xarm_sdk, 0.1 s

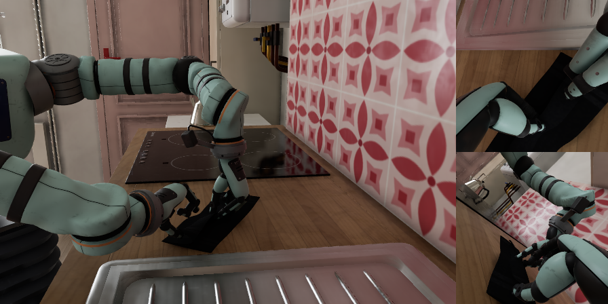R 525 188 36, -9 60 -80, -3 80 60, 24, tips 13 14 105, 13 65 105, 5 37 62. L 522 273 19, -53 -9 -85, -83 -14 53, 0, tips 12 -32 105, 14 -45 106, 5 -38 53. Camera 955 -233 323, -60 75 -27, 78 62 0
right.set_servo_cartesian([525.3, 188.3, 36.3, 142.8, -3.2, -175.6])
right.set_gripper_position(256)
right.move_thumb(12.8, 13.9, 104.6)
right.move_index(12.9, 64.8, 105.4)
right.move_middle(5.4, 36.9, 62.3)
left.set_servo_cartesian([521.8, 272.6, 19.1, 147.7, -0.2, -80.2])
left.set_gripper_position(0)
left.move_thumb(12.5, -31.8, 105.3)
left.move_index(13.7, -44.7, 105.9)
left.move_middle(5.4, -37.9, 52.8)

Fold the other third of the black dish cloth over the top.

right.set_servo_cartesian([526.2, 188.9, 35.4, 143.1, -3.6, -177.2])
right.set_gripper_position(226)
right.move_thumb(12.8, 17.0, 104.6)
right.move_index(12.9, 61.8, 105.4)
right.move_middle(5.4, 36.1, 62.2)
left.set_servo_cartesian([521.8, 273.1, 17.0, 148.1, 0.0, -80.2])
left.set_gripper_position(6)
left.move_thumb(14.5, -49.9, 98.4)
left.move_index(17.0, -28.1, 99.3)
left.move_middle(5.4, -37.9, 52.9)
